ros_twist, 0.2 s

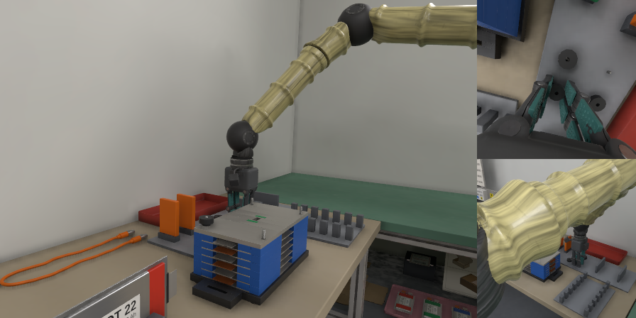R 821 -232 849, -1 0 -100, 96 -29 -1, 24. Base. Camera 596 612 1130, 27 -96 -13, -96 -27 3

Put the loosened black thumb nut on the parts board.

twist: {linear: {x: -0.002, y: 0.003, z: 0.000}, angular: {x: 0.00, y: 0.00, z: 0.00}}
gripper: {position: 0.040}
cmd_vel: {linear: {x: 0.000, y: 0.000}, angular: {z: 0.00}}
